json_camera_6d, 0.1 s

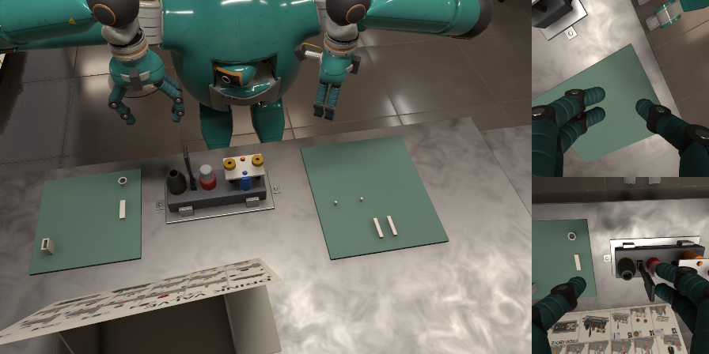R -219 -120 795, 2 59 81, 98 -16 9, 70, tips 0 -44 146, 12 43 147, -12 43 147. L 133 -153 868, 0 57 82, 38 -76 53, 30, tips 0 24 145, 12 -23 146, -12 -23 147. Base. Camera 821, 1 -57 -82
{"right": {"position": [-0.219, -0.120, 0.795], "rotation": [-0.182, -0.795, 0.578, 0.983, -0.159, 0.090], "gripper": 0.070, "thumb": [0.000, -0.044, 0.146], "index": [0.012, 0.043, 0.147], "middle": [-0.012, 0.043, 0.147]}, "left": {"position": [0.133, -0.153, 0.868], "rotation": [-0.927, -0.311, 0.212, 0.376, -0.759, 0.532], "gripper": 0.030, "thumb": [0.000, 0.024, 0.145], "index": [0.012, -0.023, 0.146], "middle": [-0.012, -0.023, 0.147]}, "base": [0.000, 0.000, 0.000]}

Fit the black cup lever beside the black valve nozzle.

{"right": {"position": [-0.242, -0.138, 0.800], "rotation": [-0.180, -0.799, 0.574, 0.983, -0.156, 0.092], "gripper": 0.070, "thumb": [0.000, -0.044, 0.145], "index": [0.012, 0.043, 0.147], "middle": [-0.012, 0.043, 0.146]}, "left": {"position": [0.133, -0.153, 0.868], "rotation": [-0.927, -0.310, 0.213, 0.376, -0.759, 0.532], "gripper": 0.030, "thumb": [0.000, 0.024, 0.146], "index": [0.012, -0.024, 0.146], "middle": [-0.012, -0.024, 0.147]}, "base": [0.000, 0.000, 0.000]}
